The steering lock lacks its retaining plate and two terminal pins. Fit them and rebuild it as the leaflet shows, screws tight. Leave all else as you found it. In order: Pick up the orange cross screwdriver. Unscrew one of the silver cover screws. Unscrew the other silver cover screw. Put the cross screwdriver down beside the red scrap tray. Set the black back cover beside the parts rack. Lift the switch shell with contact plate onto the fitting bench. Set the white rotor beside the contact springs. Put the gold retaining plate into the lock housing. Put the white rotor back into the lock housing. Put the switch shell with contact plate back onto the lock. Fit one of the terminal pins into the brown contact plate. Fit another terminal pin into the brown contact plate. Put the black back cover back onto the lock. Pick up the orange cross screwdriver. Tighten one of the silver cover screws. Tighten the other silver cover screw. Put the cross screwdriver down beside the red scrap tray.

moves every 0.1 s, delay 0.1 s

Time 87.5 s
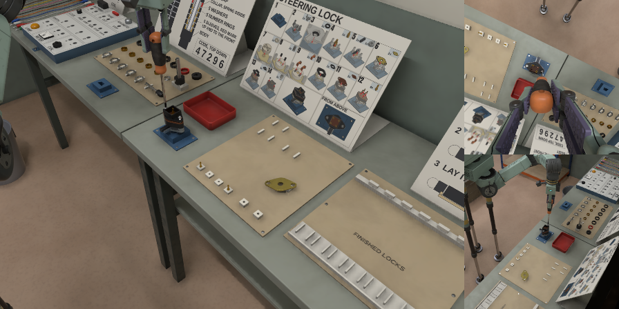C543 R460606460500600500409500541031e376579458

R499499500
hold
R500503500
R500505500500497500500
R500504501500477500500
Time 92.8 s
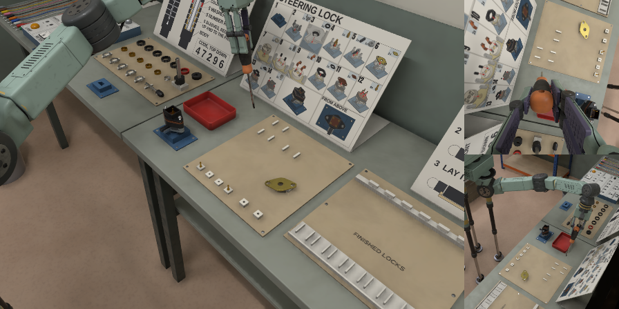C543 R512618483519595476439492421031e427593455

R508525504503513494500
R503524502
R500516501500501499504
R497509503501501501500
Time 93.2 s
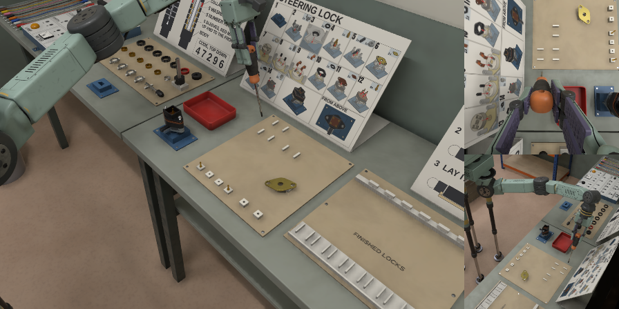C543 R515627485522594475425500433031e428598456

R494505506502500502500
R490506511504500504500
R487510514506500505500
R485513516507500506500
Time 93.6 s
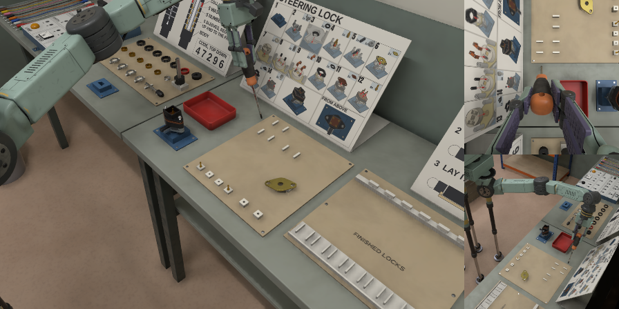C543 R512630488519596478425500434032e427599457

R484517517508500507500
R485520517509500508500
R485522517509500508500
R486524515508500508500
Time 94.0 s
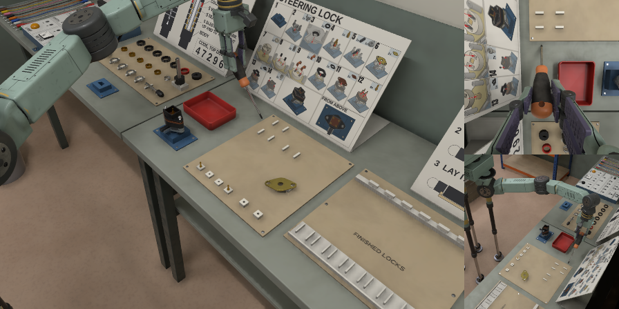C543 R505638495509599490425500434032e424600458

R488526513508500508500
R490527512506500506500
R491529511
R492528508
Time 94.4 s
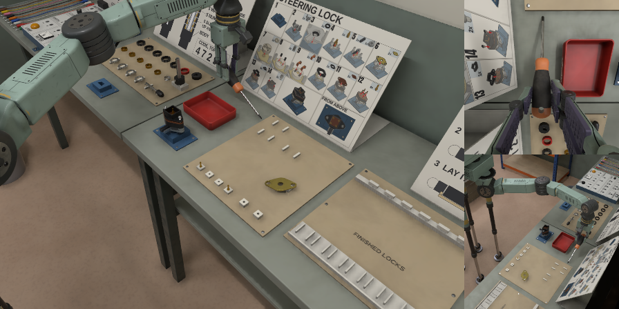C543 R500649501500600499425500434032e422603460

R494527506
R496523504
R498518503501500501500
R499513501
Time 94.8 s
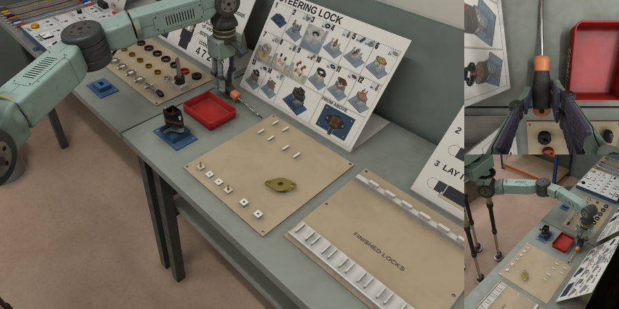C543 R498660503500600499425500434032e419609462

R499508501
R500505500
R500503500
R500502500
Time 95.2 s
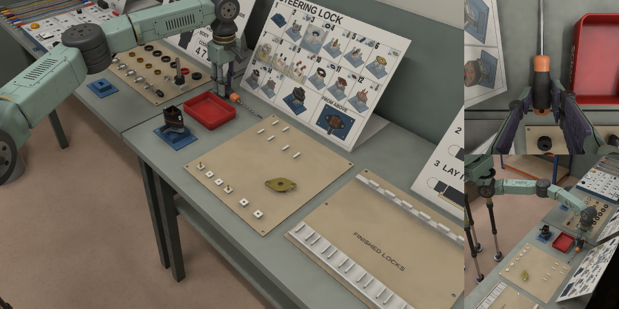C543 R498663504500600500425500434032e418611462

hold
hold
R500502500500500500514
R500502500500500500506
hold
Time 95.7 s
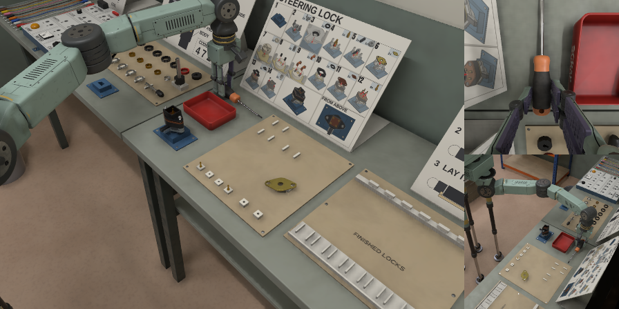C543 R498663504500600500425500434033e418611462

hold
R500496500
R500491500
R500482499500500500504
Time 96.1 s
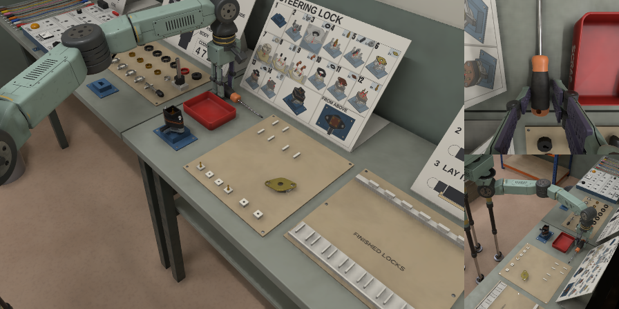C543 R498663504500600500425500434038e418611462

R499472498
R493471489
R483477473500499500500
R475483462
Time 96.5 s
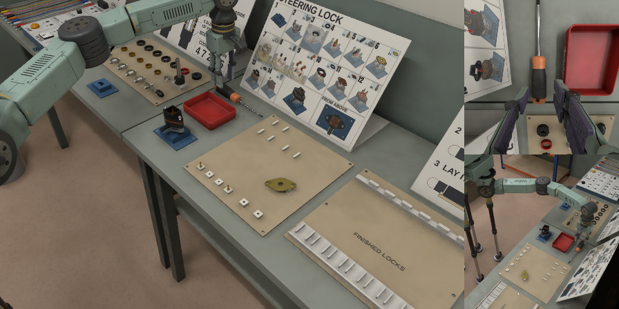C543 R497653502500600500425500434042e417606462

R472486459500499500500
R472487459499498500500
R472487458e463484501
R472487458499499501500
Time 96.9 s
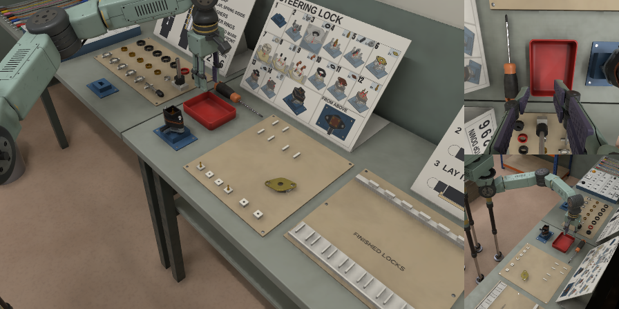C543 R485646485501600501426501432042e398603466

R472487458499499501500
R473487458
R473487458498498501500
R476492463
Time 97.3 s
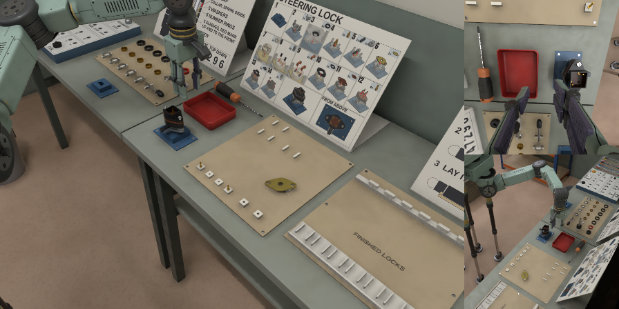C543 R473641467501600501427501431042e384597465

R481502472
R489511483
R496514492
R499511498
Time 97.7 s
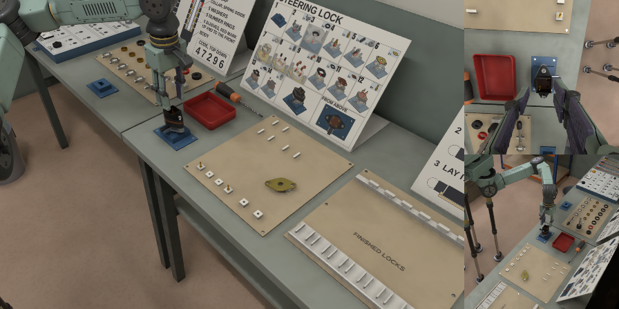C543 R465641455500600501428501430042e376596464

hold
hold
hold
R500505500
